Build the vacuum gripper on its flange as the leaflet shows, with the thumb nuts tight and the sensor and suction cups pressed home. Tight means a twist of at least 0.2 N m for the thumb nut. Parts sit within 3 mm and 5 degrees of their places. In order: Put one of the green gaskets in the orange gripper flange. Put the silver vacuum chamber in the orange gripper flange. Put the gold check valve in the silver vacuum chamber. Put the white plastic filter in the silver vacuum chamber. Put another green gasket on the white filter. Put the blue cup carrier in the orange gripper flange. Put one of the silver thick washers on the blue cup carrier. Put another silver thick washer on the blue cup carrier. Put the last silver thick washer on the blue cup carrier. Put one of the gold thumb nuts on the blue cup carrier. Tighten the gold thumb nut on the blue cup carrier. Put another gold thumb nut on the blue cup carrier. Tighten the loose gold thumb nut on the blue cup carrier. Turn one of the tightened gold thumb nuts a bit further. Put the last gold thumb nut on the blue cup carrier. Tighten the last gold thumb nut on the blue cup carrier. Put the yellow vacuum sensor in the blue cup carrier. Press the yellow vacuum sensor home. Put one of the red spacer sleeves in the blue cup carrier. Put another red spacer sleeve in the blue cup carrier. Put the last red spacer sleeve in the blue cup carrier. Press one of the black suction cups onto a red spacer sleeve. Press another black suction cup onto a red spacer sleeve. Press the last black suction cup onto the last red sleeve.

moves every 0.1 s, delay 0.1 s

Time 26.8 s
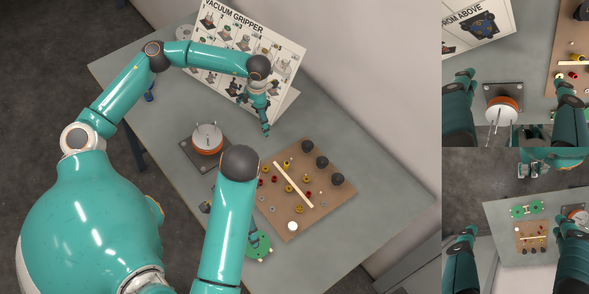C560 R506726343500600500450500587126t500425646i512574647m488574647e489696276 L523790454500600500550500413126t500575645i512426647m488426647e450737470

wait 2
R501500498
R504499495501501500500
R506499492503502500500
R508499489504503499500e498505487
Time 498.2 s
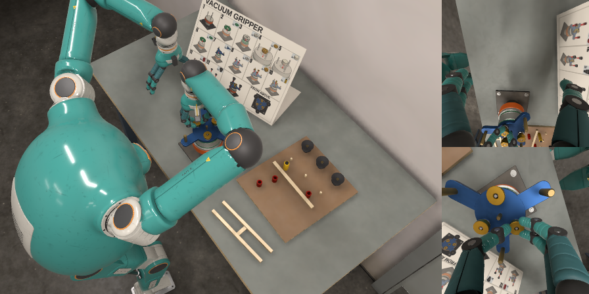C560 R478785446499600500401499490011t500485644i512513645m488513646e509714379 L456781486499600500582501557126t500584640i512417641m488417641e394727526

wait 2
Rt500511496i500491497m500491497
Rt500501500i500499500m500499500
Rt500499500i500501500m500501500
R500500501t500498500i500503500m500503500
Rt500497499i500504499m500504499
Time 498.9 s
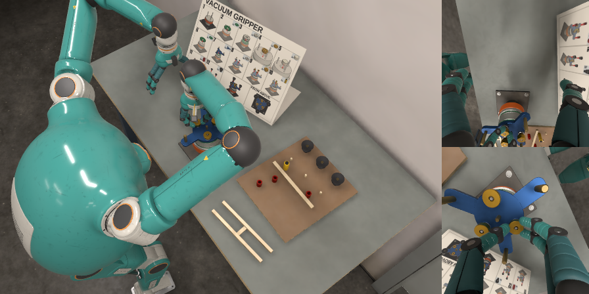C560 R478785446500600500400500497015t500483645i512515646m488514646e508713379 L456781486499600500582501557126t500584640i512417641m488417641e394727526

Rt500495500i500506500m500507500
R500500500t500494500i500506500
Rt500497501i500505501
R500499500t500498501i500502501
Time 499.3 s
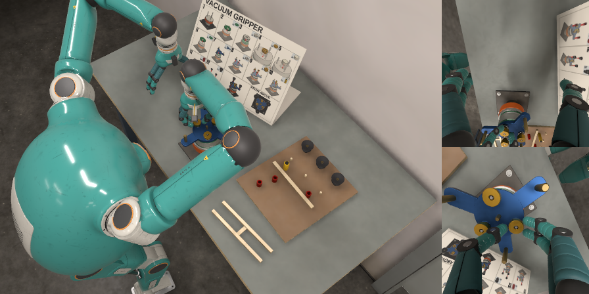C560 R478785446500600500400500496026t500477645i512521646m488521646e508713379 L456781486499600500582501557126t500584640i512417641m488417641e394727526

R500497500
R500495500
R500495500m500501501
R500497500500493500500
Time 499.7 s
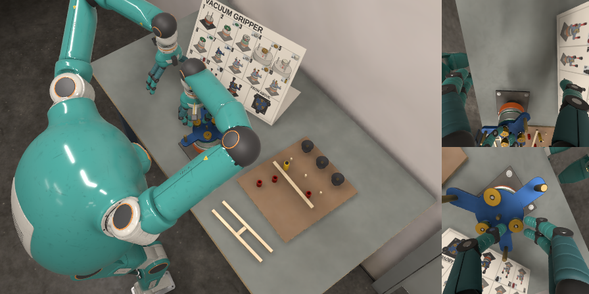C560 R478784446499600500400500496028t500476646i512522647m488521646e508712378 L456781486499600500582501557126t500584640i512417641m488417641e394727526

R500498500500480500500
R500500500500466500500
R500501500500455500500
R500500500500449500500
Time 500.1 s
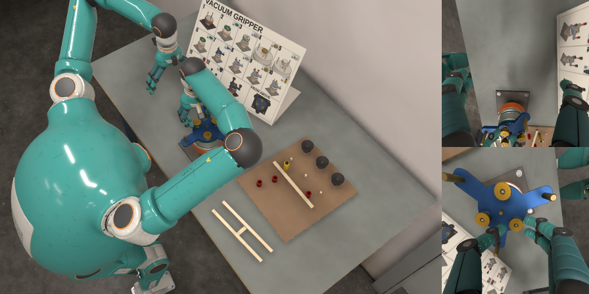C560 R478783446499600500408500461029t500476646i512522647m488523647e510714378 L456781486499600500582501557126t500584640i512417641m488417641e394727526

R500500501500447500500
R499500501500447500500e504510503
R499500500500446500500
R499500500500446500500
